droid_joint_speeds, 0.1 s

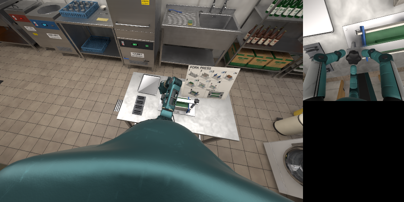R joints 9 25 83 32 -84 127, 556 -14 141, 0 0 -100, -68 -74 0, 49, tips 0 -33 153, 28 16 152, -29 16 153. Torso joints 838. Base. Camera 94 11 865, 47 8 -88, 17 -99 0

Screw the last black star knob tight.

[0.05, 0.48, -0.84, 0.35, -1.03, -1.81, 0.67, 0.000, 0.000, 0.000, 0.000, 0.000, 0.000, 0.000, 0.000, 0.000, 0.000, 0.000, 0.000, 0.00]
